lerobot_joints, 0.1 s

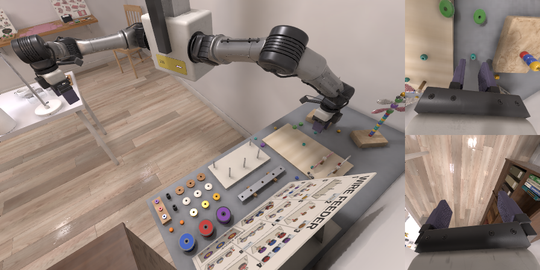R joints 94 21 -72 84 -88 110 -116, 559 -81 1087, 0 0 -100, 0 100 0, 94. L joints 130 58 93 99 71 51 102, -32 727 848, 0 0 -100, -95 33 0, 29. Torso joints 330. Base. Camera 693 727 1450, -50 -48 -72, -61 79 -10
{"right_j1.pos": 94.5, "right_j2.pos": 21.2, "right_j3.pos": -71.6, "right_j4.pos": 84.2, "right_j5.pos": -87.7, "right_j6.pos": 110.3, "right_j7.pos": -115.9, "right_grip.pos": 100, "left_j1.pos": 129.9, "left_j2.pos": 57.7, "left_j3.pos": 93.2, "left_j4.pos": 98.6, "left_j5.pos": 71.4, "left_j6.pos": 51.0, "left_j7.pos": 101.8, "left_grip.pos": 30, "t1.pos": 330.3, "forward.pos": 0.0, "left.pos": 0.0, "turn_left.pos": 0.0}

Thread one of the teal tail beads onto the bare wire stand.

{"right_j1.pos": 94.5, "right_j2.pos": 21.2, "right_j3.pos": -71.6, "right_j4.pos": 84.2, "right_j5.pos": -87.6, "right_j6.pos": 110.3, "right_j7.pos": -115.9, "right_grip.pos": 100, "left_j1.pos": 129.9, "left_j2.pos": 58.4, "left_j3.pos": 94.0, "left_j4.pos": 98.3, "left_j5.pos": 71.7, "left_j6.pos": 50.0, "left_j7.pos": 101.5, "left_grip.pos": 30, "t1.pos": 330.2, "forward.pos": -0.1, "left.pos": 0.0, "turn_left.pos": 0.0}
